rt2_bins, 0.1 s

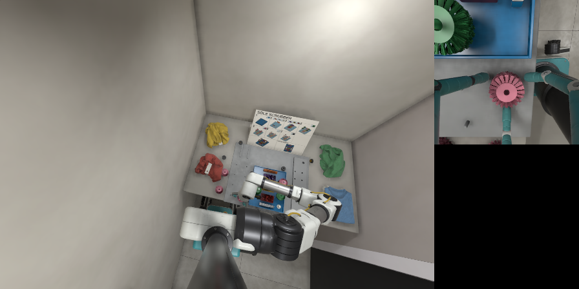R 199 -135 808, 0 0 -100, -83 56 0, 66, tips 0 -39 199, 34 20 199, -34 20 199. Base. Camera 32 1 2032, 40 7 -91, 16 -99 0

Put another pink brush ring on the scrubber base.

0 128 128 128 128 128 128 183 128 133 128 125 126 128 132 126 128 128 128 128
